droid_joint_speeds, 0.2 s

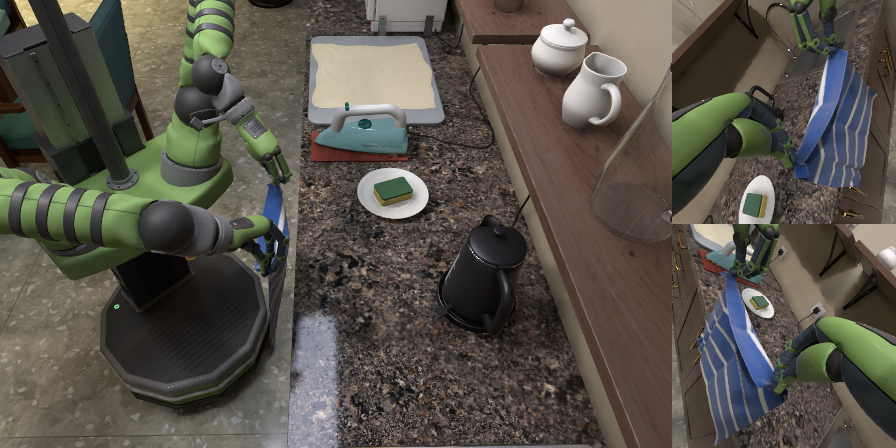R joints 13 35 46 88 -7 48 -67, 635 -6 249, 19 13 -97, 0 99 13, 0, tips 14 36 146, 23 48 143, 6 50 143. L joints -48 -5 -14 132 -71 49 70, 469 164 249, 14 18 -97, -99 2 -14, 0, tips 14 -38 145, 22 -42 143, 6 -45 144. Torso joints 480. Camera 1096 -303 991, -45 47 -76, 72 70 1

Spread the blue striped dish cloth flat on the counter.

[-0.19, 0.21, -0.09, -0.23, -0.10, -0.04, 0.03, 1.00, 0.000, 0.000, 0.000, 0.000, 0.000, 0.000, 0.000, 0.000, 0.000, 0.14, 0.06, -0.13, -0.01, -0.25, -0.20, 0.02, 1.00, 0.000, 0.000, 0.000, 0.000, 0.000, 0.000, 0.000, 0.000, 0.000, 0.000]
